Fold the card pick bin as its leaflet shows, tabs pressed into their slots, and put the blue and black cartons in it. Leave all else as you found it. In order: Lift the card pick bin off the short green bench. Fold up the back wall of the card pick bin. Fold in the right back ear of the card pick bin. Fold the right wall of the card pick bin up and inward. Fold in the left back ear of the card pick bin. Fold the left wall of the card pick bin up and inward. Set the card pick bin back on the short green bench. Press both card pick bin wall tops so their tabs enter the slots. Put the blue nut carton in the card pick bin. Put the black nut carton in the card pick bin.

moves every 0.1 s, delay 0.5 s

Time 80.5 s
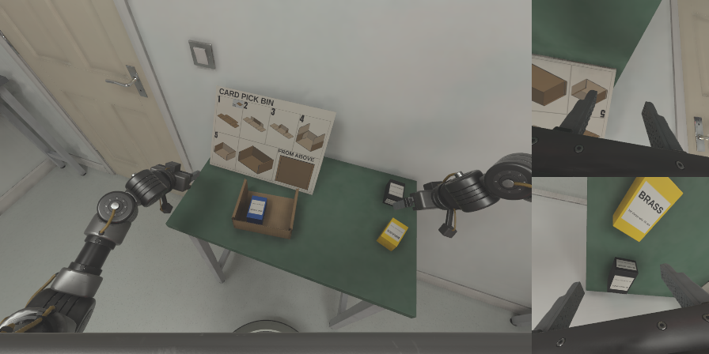C553 R615663343498593536401504484104e653569276 L437663383518563576405492529062e402635270 E500553

R504501514497480499500
R503501523497480499500
R504501531497480499500e486500531
R504500534497481499500
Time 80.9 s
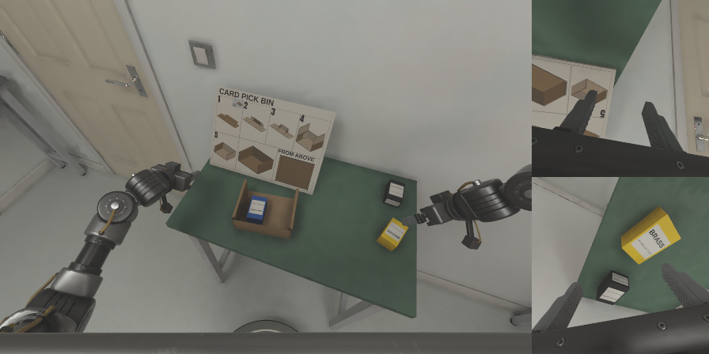C553 R617663338490595531409505458107e655567272 L437663383518563576405492529062e402635269 E500553

R504500536497481499500
R504500537497481498500
R504500537497482498500
R504500535498484498500
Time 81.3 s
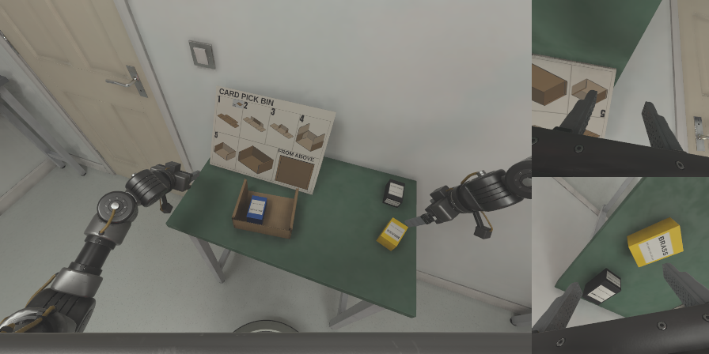C553 R618664344485596525422504438110e652568280 L437663383518563576405492529062e402635269 E500553

R503500533498485499500
R503500529498486499500
R502499519499491499500
hold
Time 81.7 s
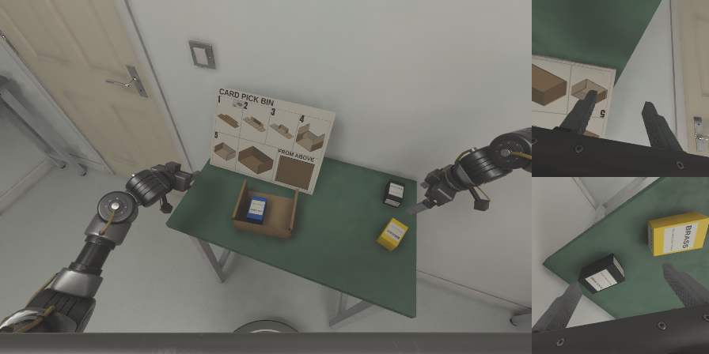C553 R620664358481597516440502420110e643568295 L437663383518563576405492529062e402635269 E500553

R501500500
hold
hold
R497513501
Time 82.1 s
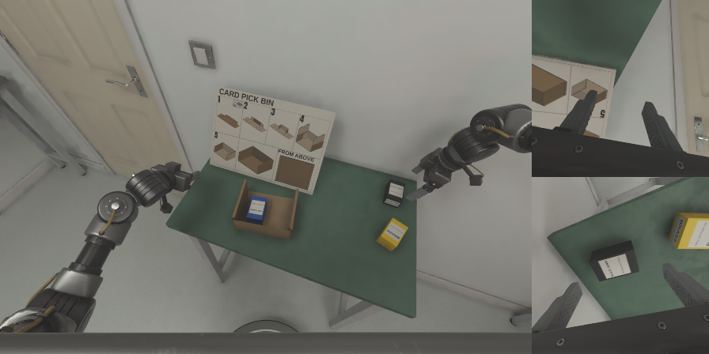C553 R621664370479597509457499410110e631569308 L437663383518563576405492529062e402635269 E500553

R494526503
R491535503
R492535504
R493533503500501499500
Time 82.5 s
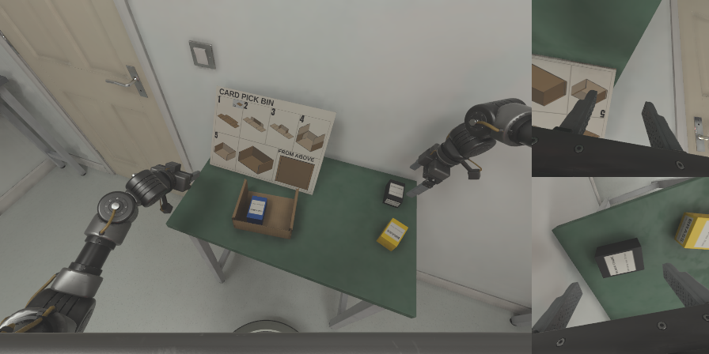C553 R621664371480597510458500409110e631569309 L437663383518563576405492529062e402635269 E500553

R494530502
R494528503
R494525502
R496517502
